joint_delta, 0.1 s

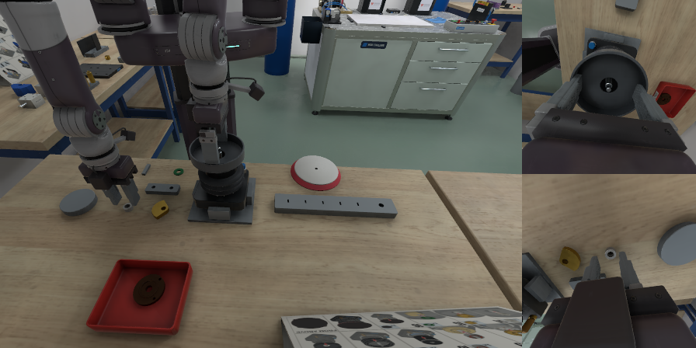R joints 14 39 56 79 3 6 3, 371 -267 38, 0 1 -100, -35 -94 -1, 37. L joints -32 35 32 85 0 29 -79, 411 -29 170, 0 0 -100, 94 -35 0, 92. Torso joints 878. Base. Camera 851 -71 499, -69 23 -68, 30 95 2

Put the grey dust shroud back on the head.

L503497502504500497497502 B500500500
